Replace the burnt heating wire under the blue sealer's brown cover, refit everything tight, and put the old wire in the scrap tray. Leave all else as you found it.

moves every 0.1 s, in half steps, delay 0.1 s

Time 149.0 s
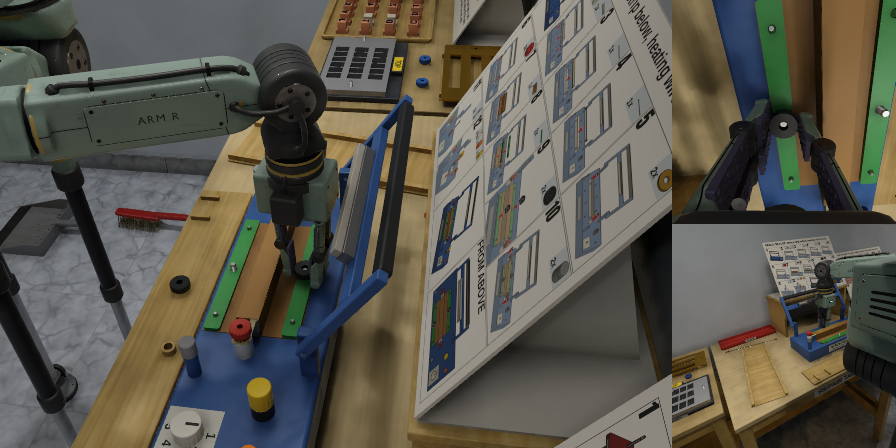C540 R484646401500600500404500526025e395584386

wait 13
R500500500500492500500
R500500500500480500500
R500500500500472500500
R500500500500470500500
R500500500500470500500
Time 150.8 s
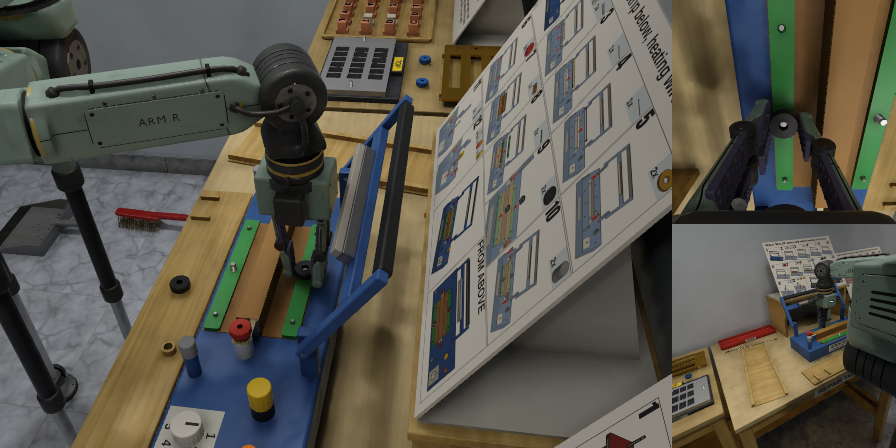C540 R484646401500600500401500514025e395586385

R500500500500468500500
R500500500500468500500
R500500500500470500500
R500500500500470500500
R500500500500470500500
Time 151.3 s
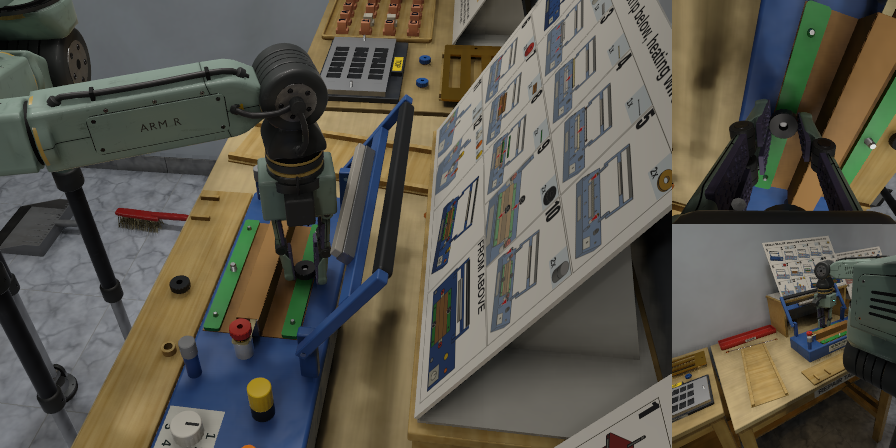C540 R484646401500600500401500485025e396588384

R500500500500470500500
R500500500500470500500
R500500500500470500500
R500500500500470500500
R500500500500470500500
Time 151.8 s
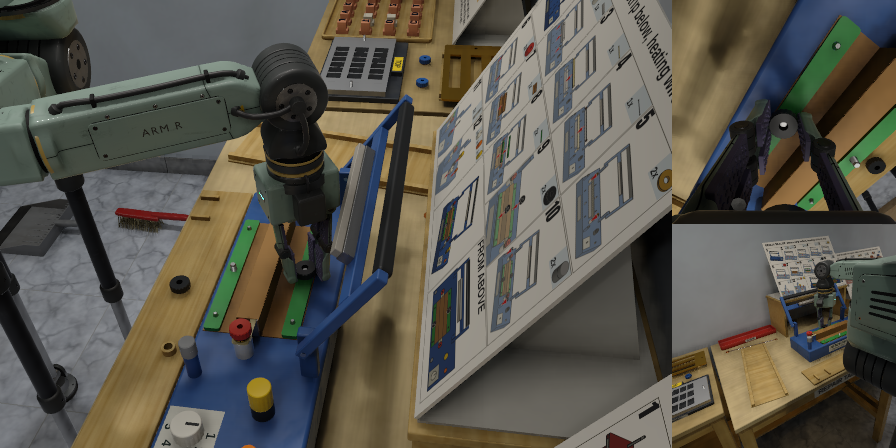C540 R484646401500600500410500457025e396591384

R500500500500470500500
R500500500500470500500
R500500500500470500500
R500500500500476500500
hold
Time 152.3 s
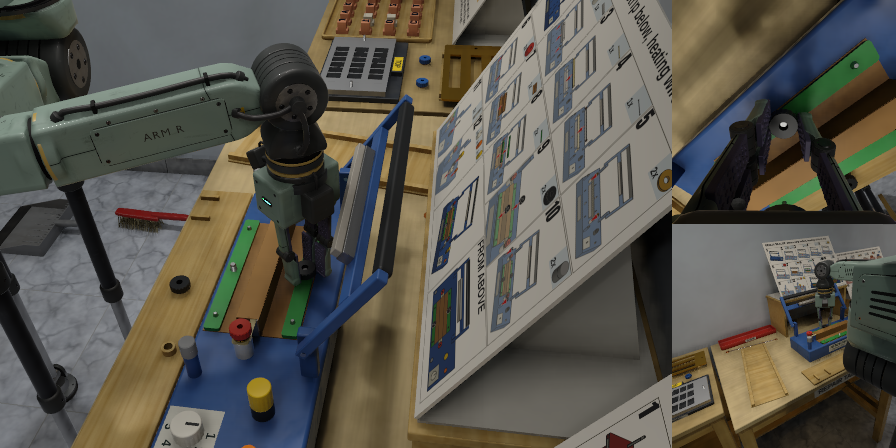C540 R484646401500600500426500433025e396594383

hold
hold
R500500500500484500500
R500500500500452500500
R500500500500432500500
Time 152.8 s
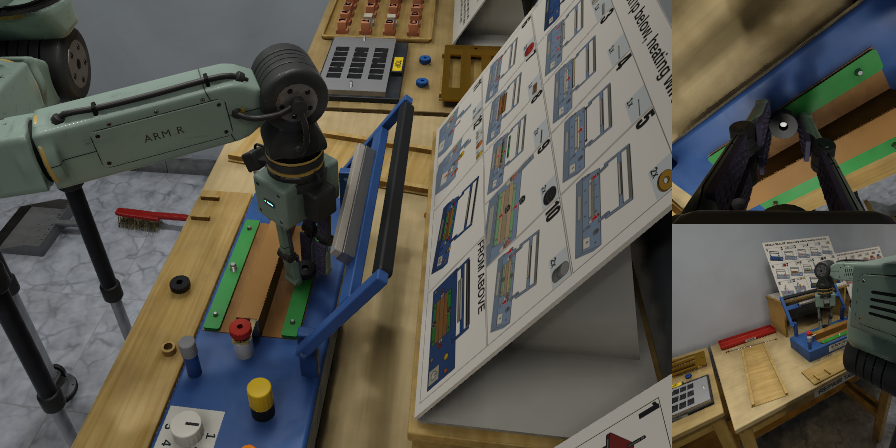C540 R484646401500600500433500426025e396595383

R500500500500426500500
R500500500500426500500
R500500500500426500500
R500500500500444500500
R500500500500472500500
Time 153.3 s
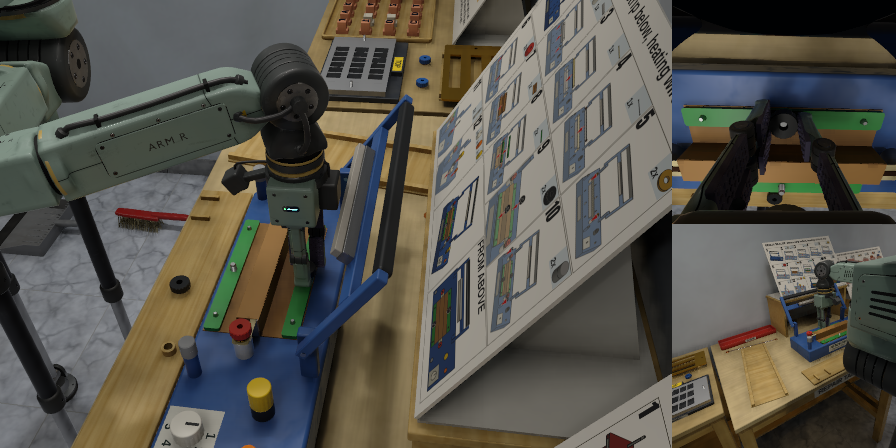C540 R485645401500600500494500400025e397600382

hold
hold
hold
hold
R500498500
hold
R500496500
hold
R500500500
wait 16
R502500500500500500514
hold
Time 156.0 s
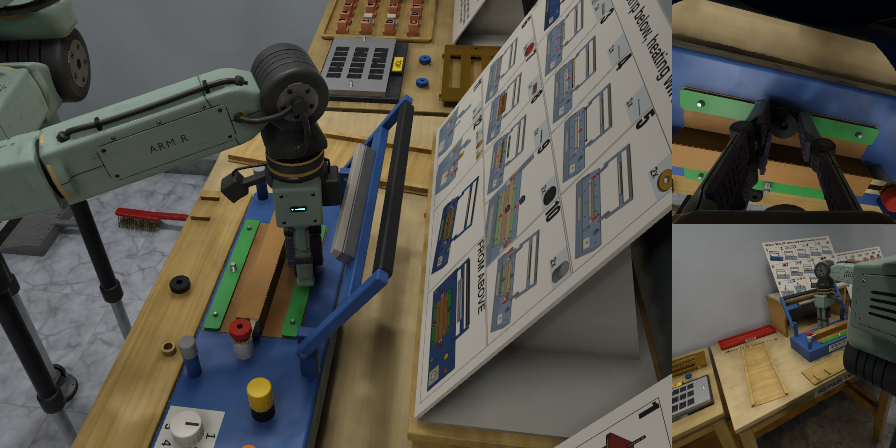C540 R485645401500600500506500400025e398601382

hold
hold
hold
hold
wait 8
R500500500500528500494
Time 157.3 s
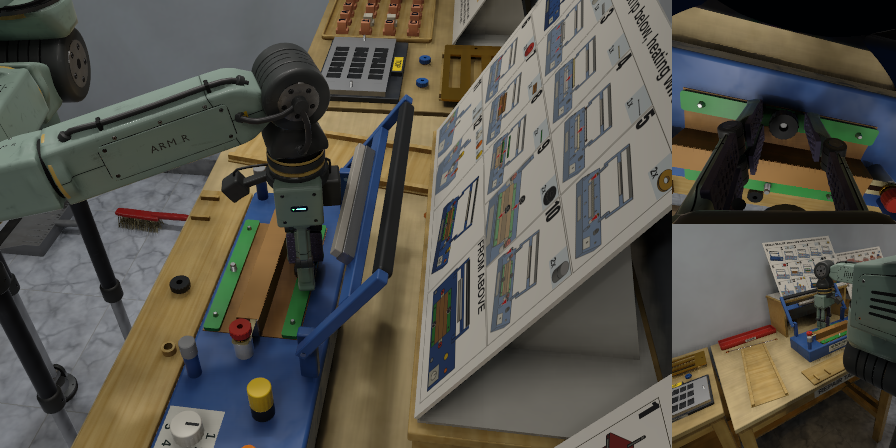C540 R485645401500600500506500400039e398601382

R500500500500560500500
R498500500500576500500e496486501
R498500502500582500500
R500500502500588500500
R500500500500592500500e498484502
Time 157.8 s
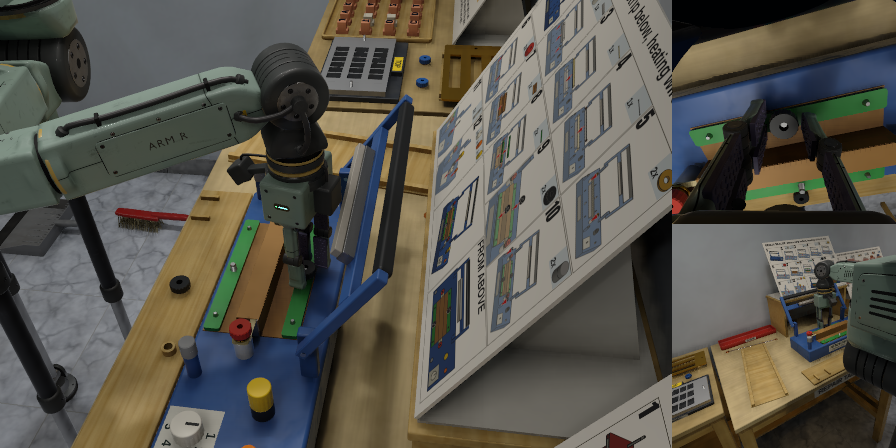C540 R485645401500600500454500411033e397599383

R500500498500592500500
R500500500500592500500e497482503
R502500500500590500500
R500498500500586500500e497482503
R500498500500582498500
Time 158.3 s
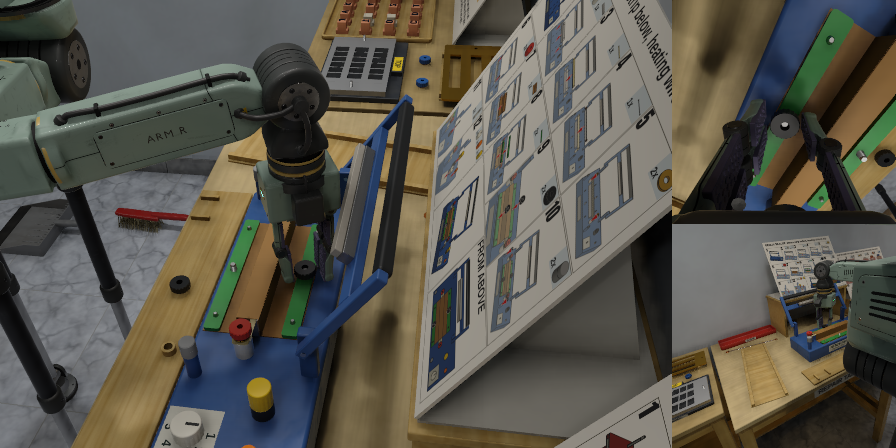C540 R485646401500600500403500477033e397595383

R498500500500568500500
R500500502500538500500
hold
R500500500500502500500
hold
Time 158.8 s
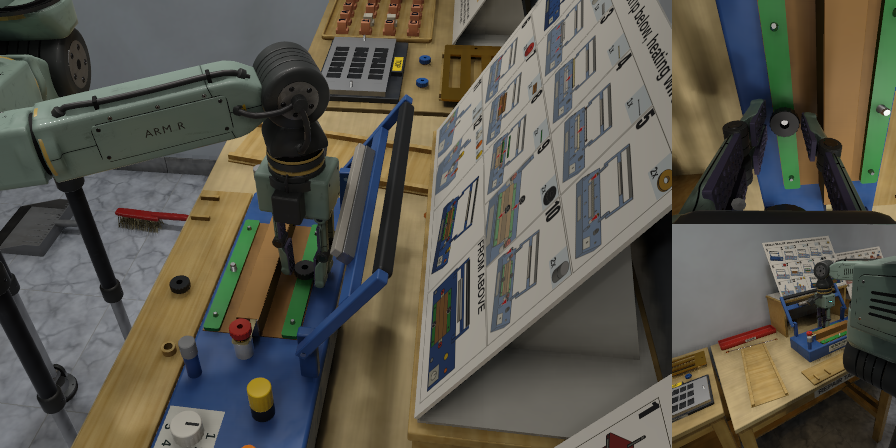C540 R485645401500600500403500526033e396592384

hold
R500500500500498500467
hold
hold
hold
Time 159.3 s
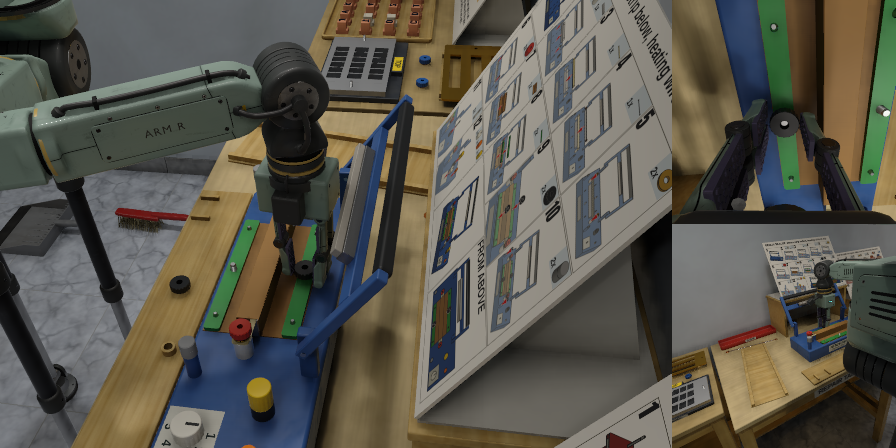C540 R485645401500600500403500525028e396592384

hold
hold
hold
hold
hold
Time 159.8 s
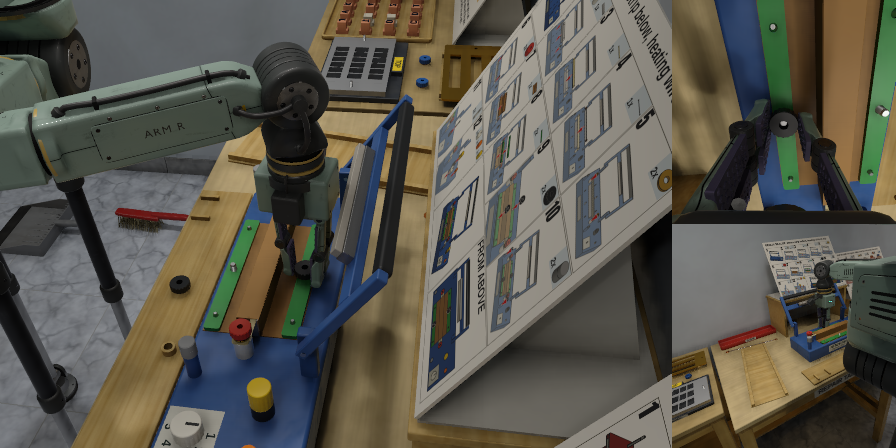C540 R484645401500600500403500525026e396592384

R500500500
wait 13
R500500500500494500500
R500500500500482500500
R500500500500472500500
R500500500500470500500
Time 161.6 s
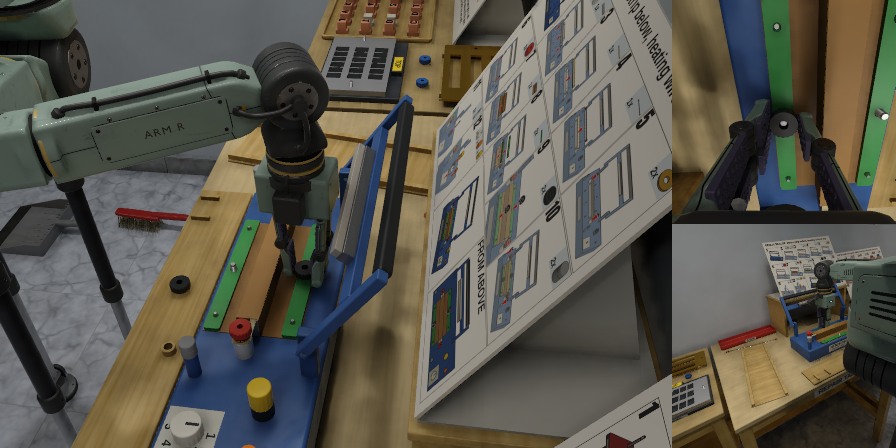C540 R484645401500600500402500519025e396593384

R500500500500470500500
R500500500500468500500
R500500500500468500500
R500500500500470500500
R500500500500470500500
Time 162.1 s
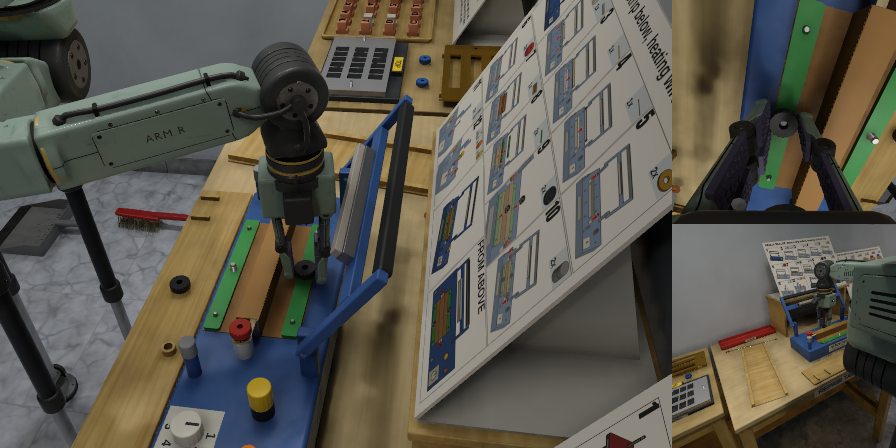C540 R484645401500600500401500490025e397595383

R500500500500470500500
R500500500500470500500
R500500500500470500500
R502500500500470500500
R502500500500470500500
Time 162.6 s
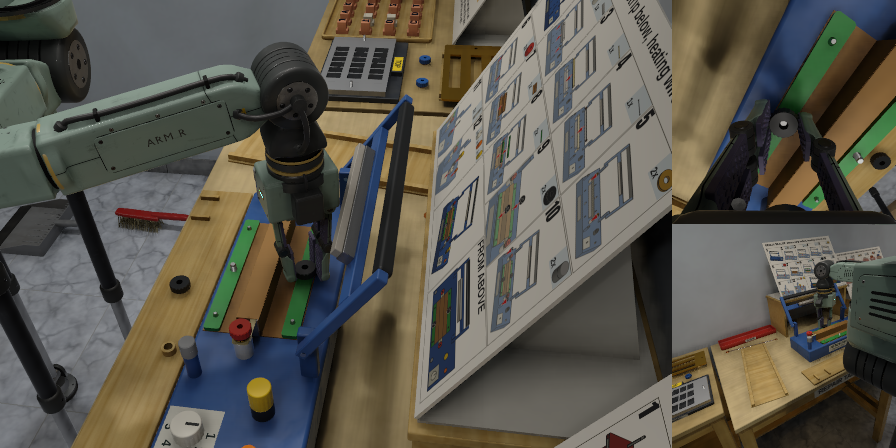C540 R484645401500600500408500462025e397597383

R500500500500470500500
R500500500500470500500
R500500500500470500500
R500500500500470500500
R500500500500476500500
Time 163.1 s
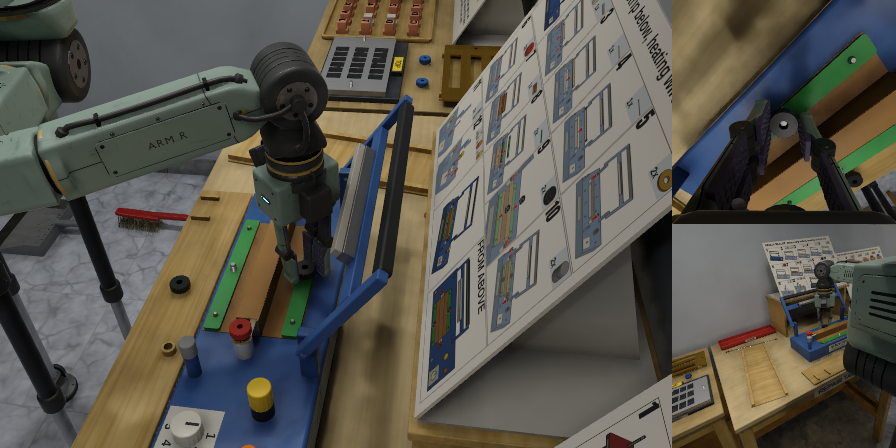C540 R484645401500600500422500437025e397600382

hold
hold
hold
R500500500500482500500
R500500500500452500500
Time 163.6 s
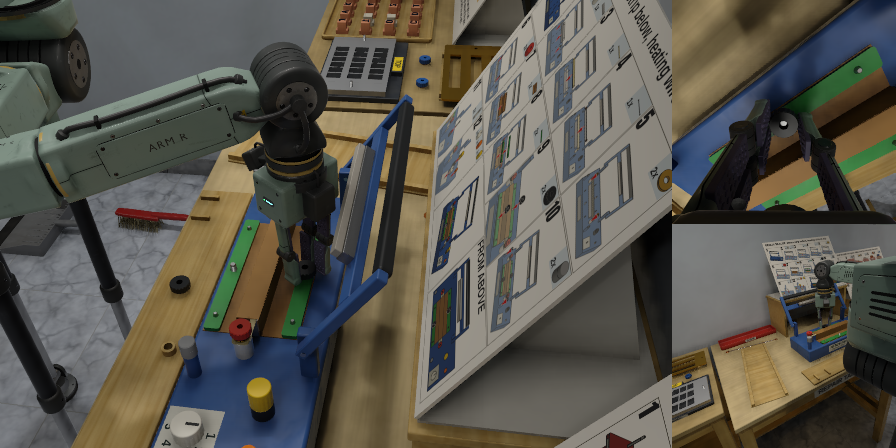C540 R484645401500600500429500429025e397600382

R500500500500434500500
R500500500500426500500
R500500500500426500500
R500500500500426500500
R500500500500442500500
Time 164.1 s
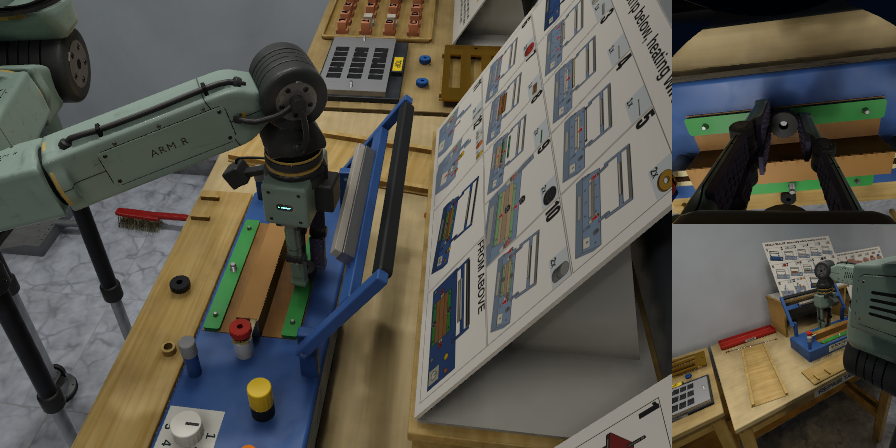C540 R484645401500600500481500402025e398604382

R500500500500472500500
hold
hold
hold
hold
R500498500e498484502
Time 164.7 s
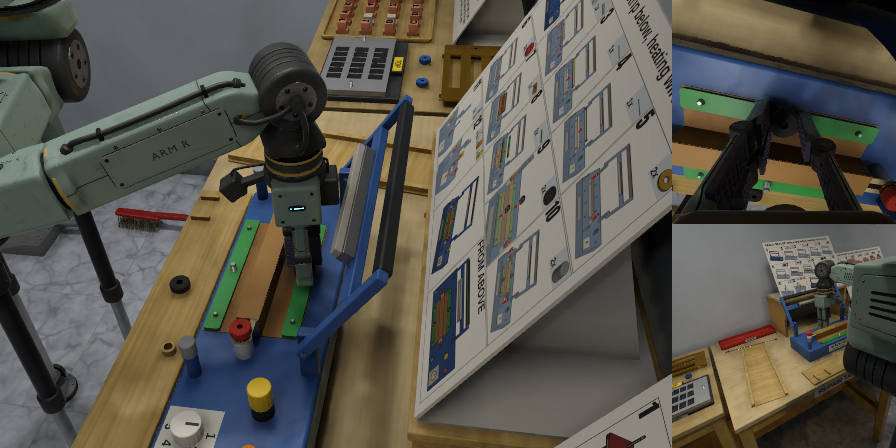C540 R484645401500600500507500400025e398606382

R502496500
Re498482502
R500500500e500502500
hold
hold
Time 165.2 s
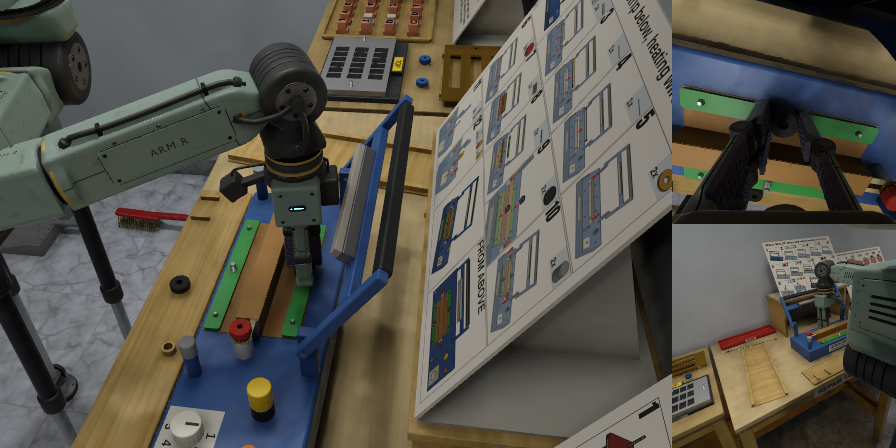C540 R484645401500600500507500400025e398604382

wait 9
R502500500
hold
hold
hold
hold
R500500500500500500515
hold
hold
hold
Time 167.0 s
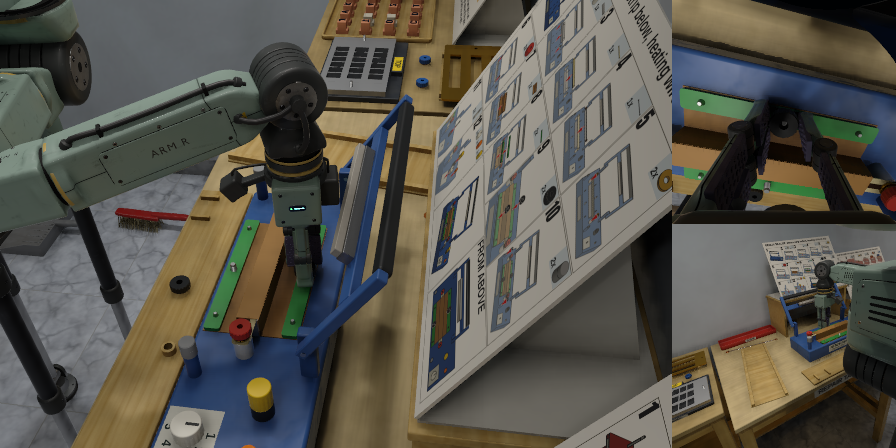C540 R484645401500600500507500400030e398604382

hold
hold
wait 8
R502500500500528500493e493464503
R500500500500560500500e491452504
R500498498500576500500
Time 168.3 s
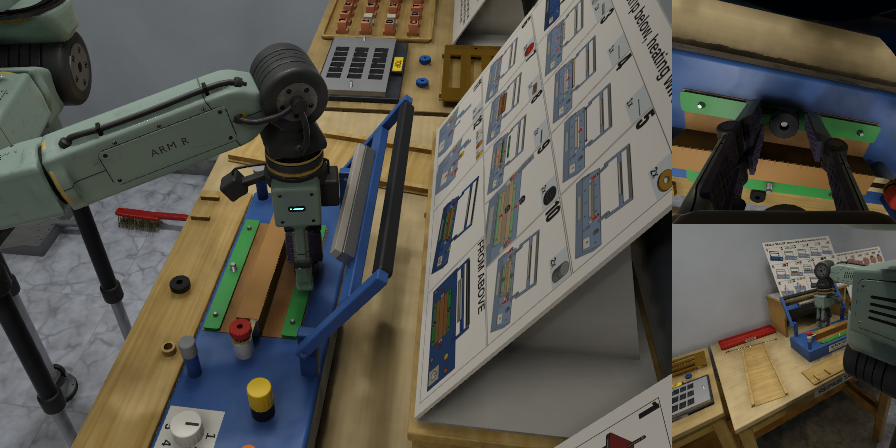C540 R485646401500600500498500400040e398601382

R500500500500584500500e495484503
R500500500500590500500
R500500500500592500500e495482503
R500500498500594498500
R498500498500592500500
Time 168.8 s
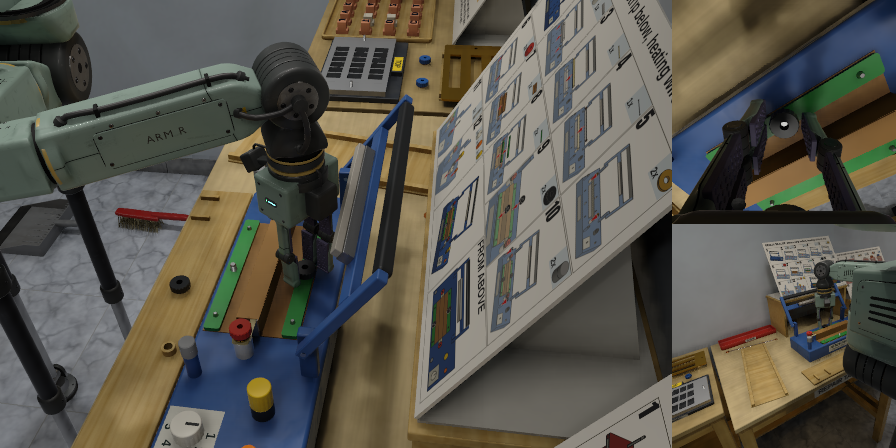C540 R484645401500600500427499432034e397595383

R498500500500590500500e497480503
R500500500500586500500
R500498500500580500500
R502500500500568500500e499484504
R502500500500540500500
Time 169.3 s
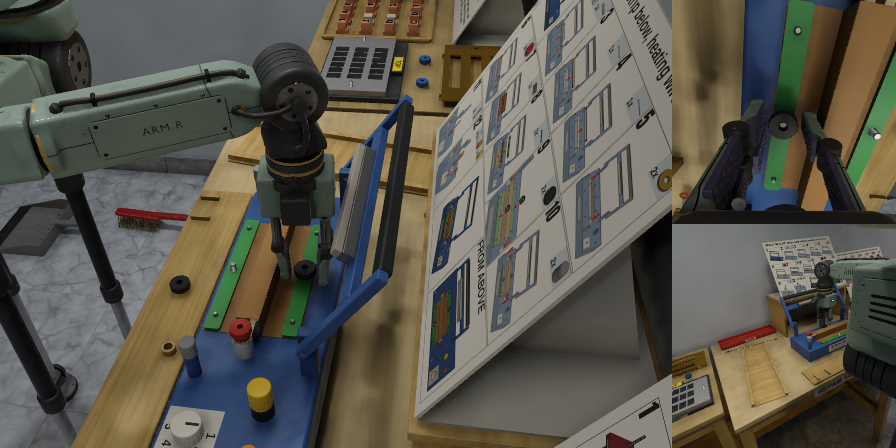C540 R484645401499600500400499508034e396591384

R500500500500514500500
hold
hold
R500500500500500500466
hold
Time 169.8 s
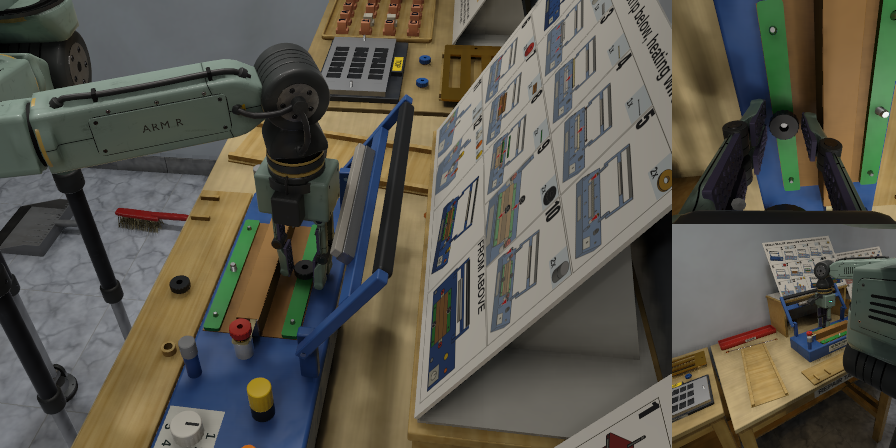C540 R484646401499600500403499526034e396589385

hold
hold
hold
hold
hold
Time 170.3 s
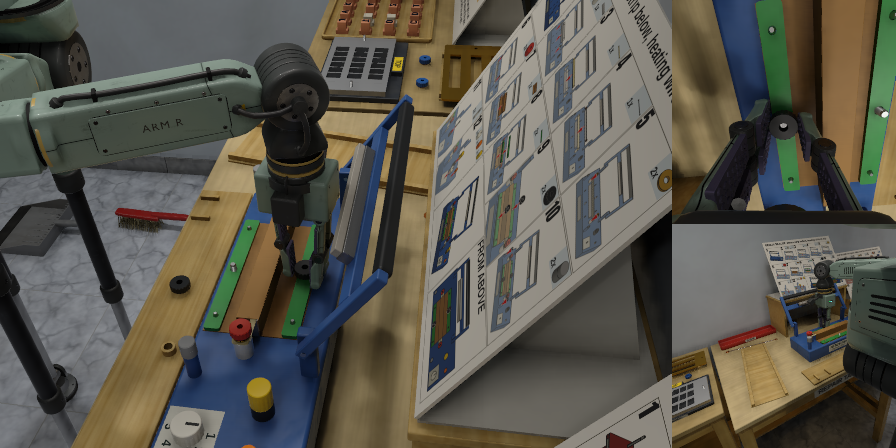C540 R484646401499600500403499526025e396589385

hold
hold
hold
hold
hold
hold
R500500500
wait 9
R500500500500492498500
R500500500500480498500
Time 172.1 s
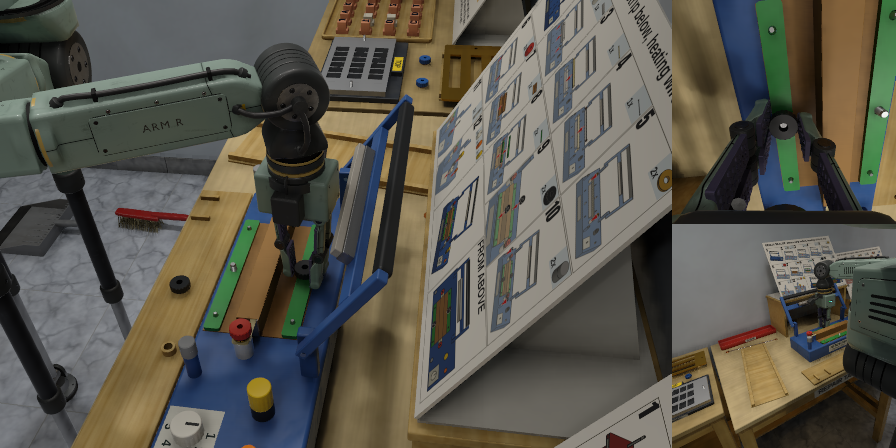C540 R484646401499600500403499526025e396589385

R500500500500472500500
R500500500500470500500
R500500500500470500500
R500500500500470500500
R500500500500468500500
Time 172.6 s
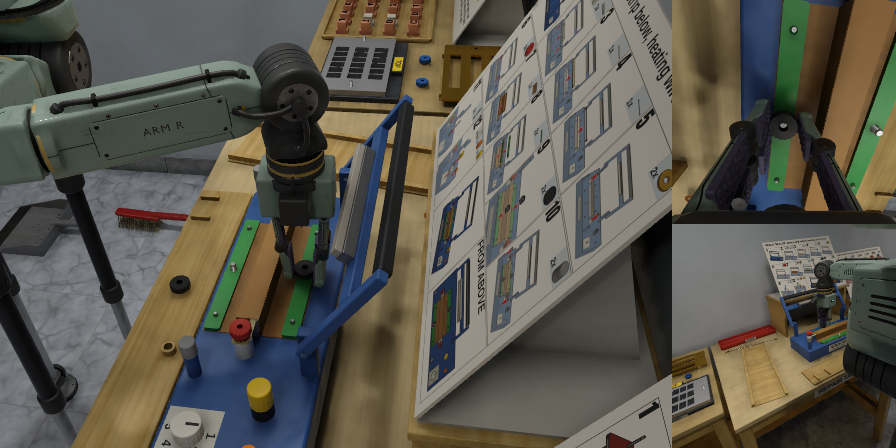C540 R484646401499600500400499502025e396591384

R500500500500468500500
R500500502500470500500
R500500502500470500500
R500500502500470500500
R500500500502470500500
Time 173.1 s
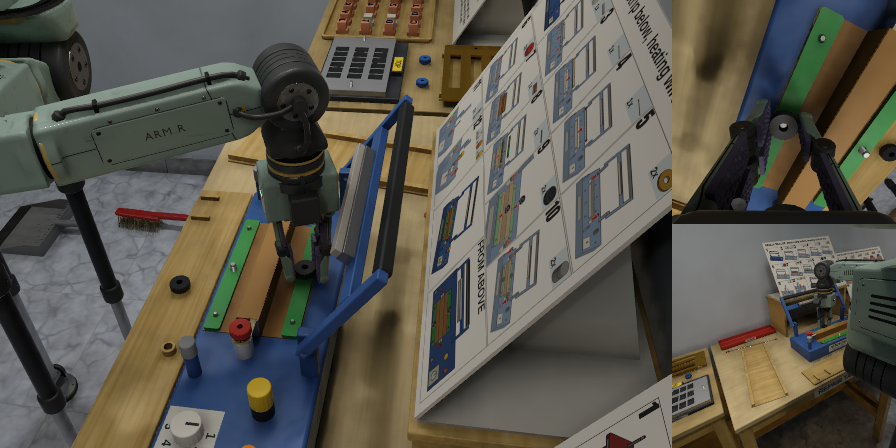C540 R484646401500600499404499473025e397594384

R500500500502470500500
R500500500500470500500
R498500500500470500500
R498500500500470500500
R500500500500470500500
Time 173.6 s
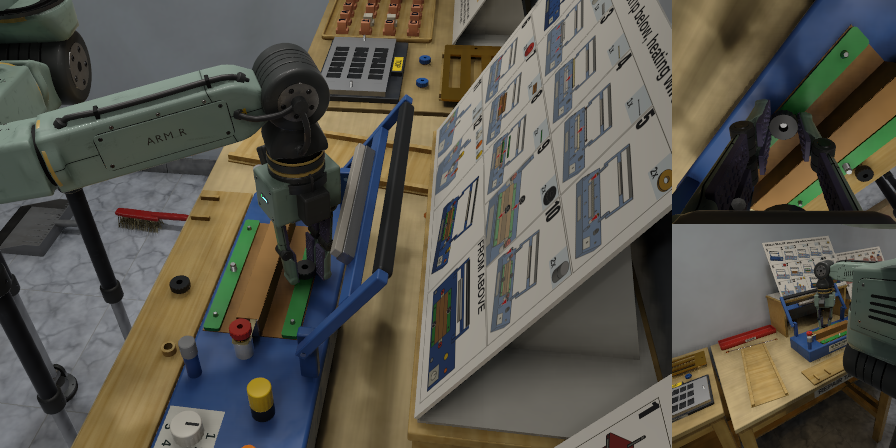C540 R485646401500600500415499447025e397596383

R500500500500470500500
R500500500500476500500
hold
hold
hold
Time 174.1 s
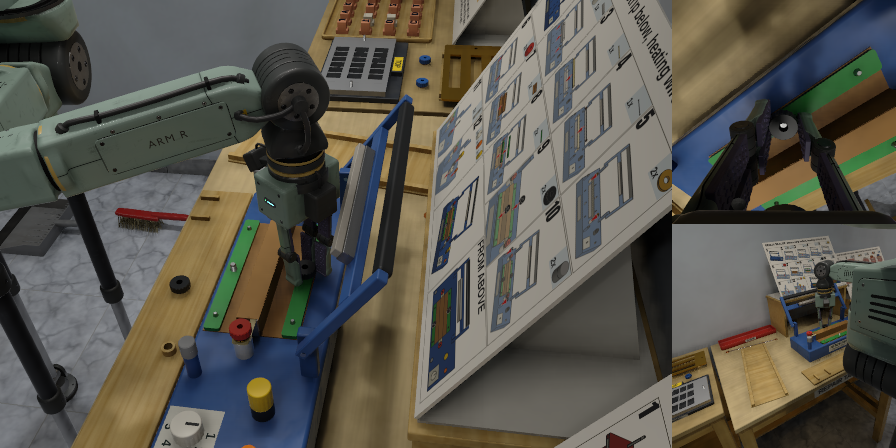C540 R485645401500600500429499429025e397598383

R500500500500484500500
R500498500500454500500
R500498500500432500500
R500498500500426500500
R500498500500424500500
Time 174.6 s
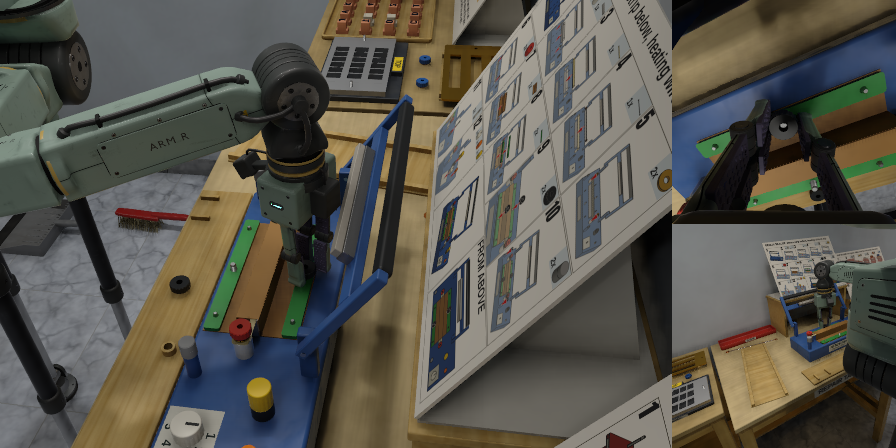C540 R485645401500600499453499411025e398600383

R500498500502424500500
R500498500502442500500
R500498500500472500500
hold
hold
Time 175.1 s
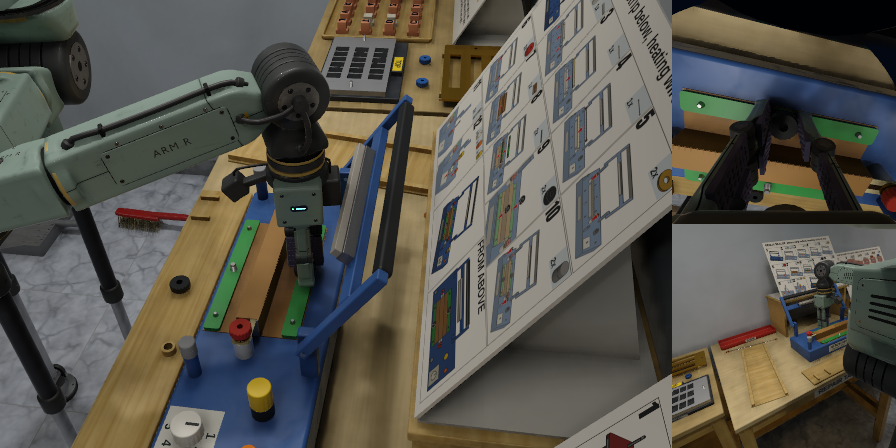C540 R485645401500600500507500400025e399604382

R500500500500500500500
R500498500
Re498486502
R500496500
Re498482502
R500500500e500502500
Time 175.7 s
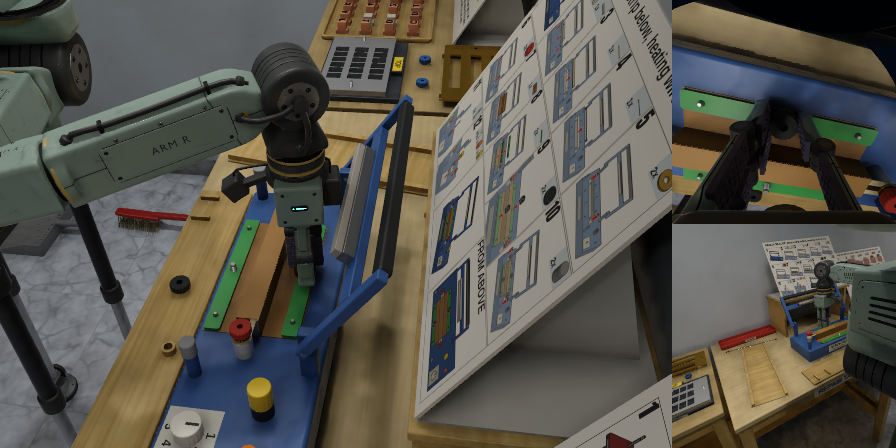C540 R485645401500600500508500400025e398602382

hold
hold
hold
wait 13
R500500500500500500514
hold
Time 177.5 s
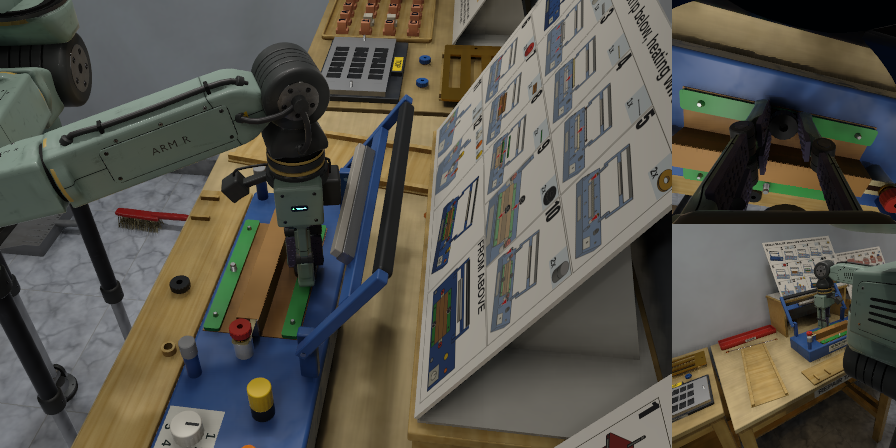C540 R485645401500600500508500400025e398603382

hold
hold
hold
hold
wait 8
R500500500500530500494e493464505
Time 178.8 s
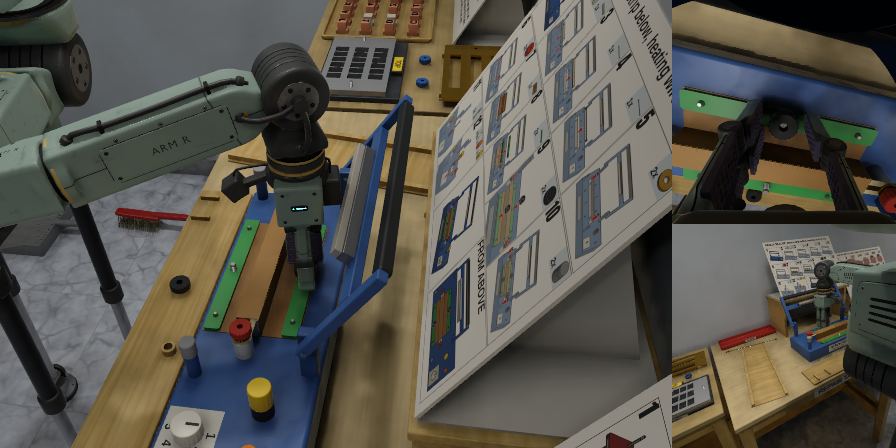C540 R485645401500600500508500400039e398603382

R500500500500560500500e490452506
R498498500500576500500
R500500500500582500500e496484501
R500502500500590500500
R500500500500592500500e495480503
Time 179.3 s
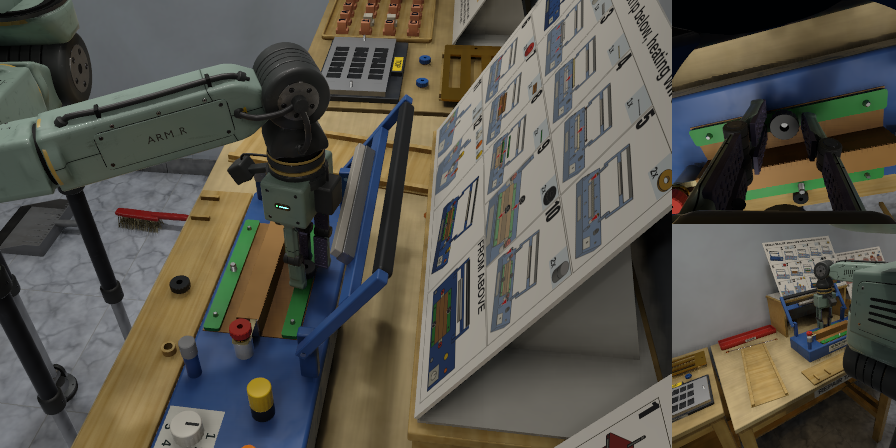C540 R485646401500600499455499411033e397595383

R500500500500594500500
R500500500500594500500e497480505
R500500500500592498500
R500498500500586498500
R500498500500578500500
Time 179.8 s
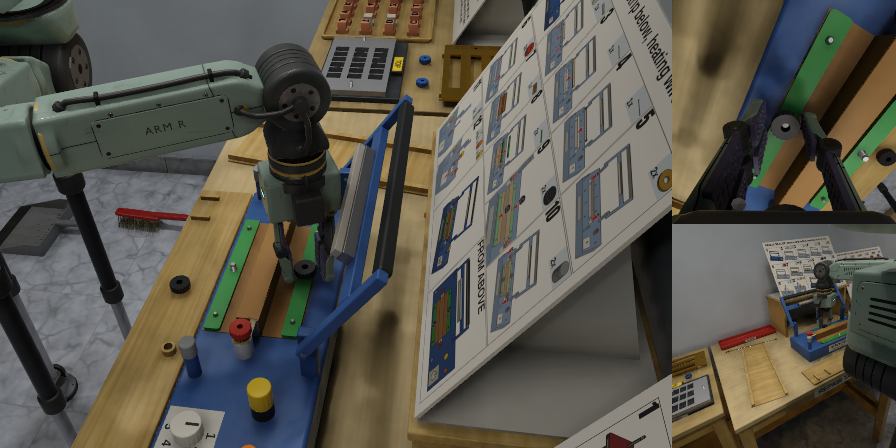C540 R485646401500600500402500479033e396590385

R500500500500568500500
R500500500500538500500
R498500500500512500500
hold
hold
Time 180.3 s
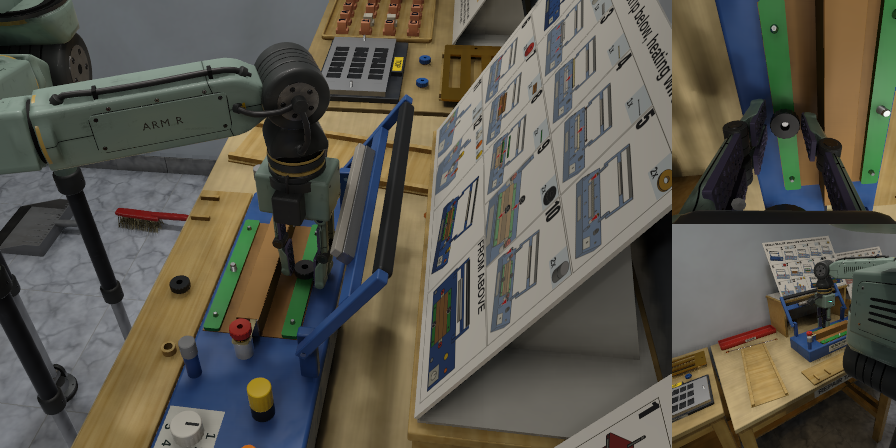C540 R485645401500600500404500526033e396588385

R500500500500500500467
hold
hold
R502500500
hold
